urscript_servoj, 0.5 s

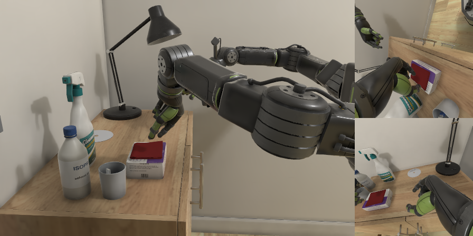R joints 127 81 -121 106 98 -37 61, 528 -323 154, 25 70 -67, 94 -35 -2, 25, tips 15 19 124, 15 75 125, 7 43 74, -10 40 66, -22 40 59. L joints 98 12 -84 67 -79 67 110, 586 -46 119, 54 4 -84, 36 90 26, 17, tips 15 -24 125, 15 -69 125, 6 -43 74, -10 -40 66, -21 -39 60. Torso joints 212. Camera 484 678 405, 6 -95 -32, -100 -7 0
servoj([2.2113, 1.4065, -2.1048, 1.8417, 1.7178, -0.6413, 1.0583]) # right
rq_move(189) # right
set_thumb([0.015, 0.019, 0.124]) # right
set_index([0.015, 0.075, 0.125]) # right
set_middle([0.007, 0.043, 0.074]) # right
set_ring([-0.010, 0.040, 0.066]) # right
set_little([-0.022, 0.040, 0.059]) # right
servoj([1.7078, 0.2044, -1.4595, 1.1700, -1.3848, 1.1727, 1.9283]) # left
rq_move(210) # left
set_thumb([0.015, -0.024, 0.125]) # left
set_index([0.015, -0.069, 0.125]) # left
set_middle([0.006, -0.043, 0.074]) # left
set_ring([-0.010, -0.040, 0.066]) # left
set_little([-0.021, -0.039, 0.060]) # left
set_torso([0.212])

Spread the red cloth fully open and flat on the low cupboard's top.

set_little([-0.021, 0.040, 0.059]) # right
servoj([1.6835, 0.1777, -1.4502, 1.0919, -1.3356, 1.1293, 2.2976]) # left
set_thumb([0.015, -0.024, 0.124]) # left
set_middle([0.006, -0.043, 0.075]) # left
